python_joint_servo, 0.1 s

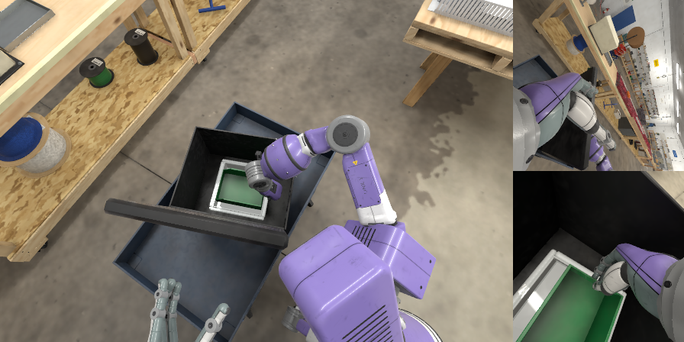R joints -26 137 36 107 -69 66 26, 478 -254 810, 41 13 -90, -85 -30 -43, 0, tips 14 42 124, 24 57 123, 6 58 124, -10 43 56. L joints 137 46 -26 123 -91 90 -26, 385 75 1357, 28 -96 1, -87 -25 44, 96, tips 15 12 123, 21 -106 124, 4 -106 125, -13 -107 122. Torso joints 322. Camera 303 -18 1762, 24 -29 -93, -85 -52 -6
right.servo_j([-0.446, 2.384, 0.631, 1.868, -1.208, 1.147, 0.459])
right.gripper.move(0.000)
right.move_thumb(0.014, 0.042, 0.124)
right.move_index(0.024, 0.057, 0.123)
right.move_middle(0.006, 0.058, 0.124)
right.move_ring(-0.010, 0.043, 0.056)
left.servo_j([2.389, 0.799, -0.452, 2.143, -1.594, 1.568, -0.453])
left.gripper.move(0.096)
left.move_thumb(0.015, 0.012, 0.123)
left.move_index(0.021, -0.106, 0.124)
left.move_middle(0.004, -0.106, 0.125)
left.move_ring(-0.013, -0.107, 0.122)
torso.move(0.322)

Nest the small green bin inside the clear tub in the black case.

right.servo_j([-0.525, 2.397, 0.677, 1.814, -1.218, 1.174, 0.453])
right.move_thumb(0.016, 0.056, 0.118)
right.move_index(0.022, 0.051, 0.121)
right.move_middle(0.006, 0.049, 0.120)
left.servo_j([2.385, 0.801, -0.451, 2.145, -1.594, 1.566, -0.453])
